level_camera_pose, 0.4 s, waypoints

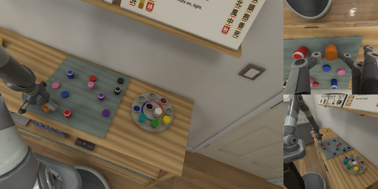R -338 869 446, 6 99 13, -92 1 39, 34, tips 0 -29 175, 30 107 171, 0 28 178, -30 107 170. Base. Camera 926, 16 82 54, 98 -19 0
R415717361506599513408501539034t500500500i500500500m500500500r500500500 B500500500

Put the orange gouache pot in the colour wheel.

R415716362506599513408501539019t500513496i500500499m500480494r500492505
